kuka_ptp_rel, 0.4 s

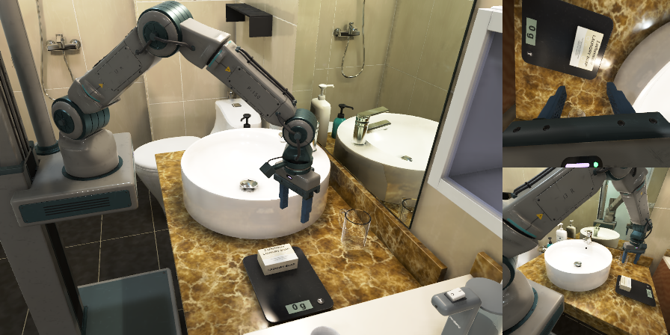R joints 41 45 8 84 -7 50 -52, 544 -347 173, 1 -1 -100, -36 93 -1, 64. Torso joints 516. Camera 210 -1033 730, 26 82 -50, 95 -30 1

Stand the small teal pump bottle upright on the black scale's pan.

PTP_REL {A1 -9.21, A2 -6.08, A3 0.06, A4 11.69, A5 -6.53, A6 -2.20, A7 0.93}
